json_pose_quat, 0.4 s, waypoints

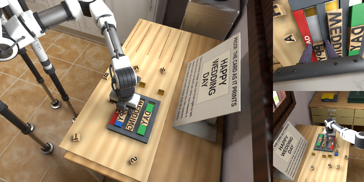R 684 161 43, 0 1 -100, 96 28 0, 40. Base. Camera 897 -122 710, -28 49 -82, 81 58 7
{"arm": {"position": [0.684, 0.161, 0.043], "rotation": [0.003, -0.601, -0.799, -0.002], "gripper": 0.040}, "base": [0.000, 0.000, 0.000]}

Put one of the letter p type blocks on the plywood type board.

{"arm": {"position": [0.684, 0.161, 0.044], "rotation": [0.003, -0.604, -0.797, -0.002], "gripper": 0.022}}
